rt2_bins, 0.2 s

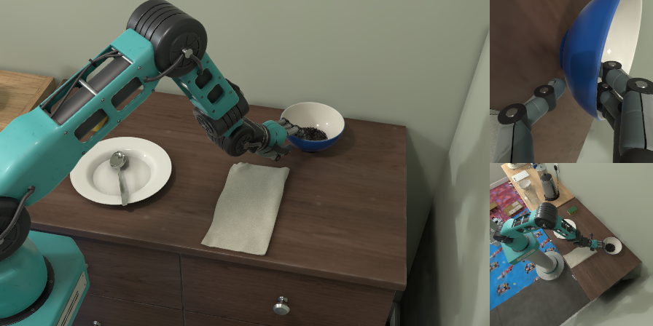R 563 -410 46, 67 -48 -56, 45 -33 83, 13, tips 0 -13 122, 19 18 123, 0 15 124, -19 21 123. Camera -541 -486 962, 74 12 -67, 19 -98 3

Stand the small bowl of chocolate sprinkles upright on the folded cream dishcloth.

0 128 128 128 128 128 128 232 128 130 128 128 128 128 128 129 128 128 128 128
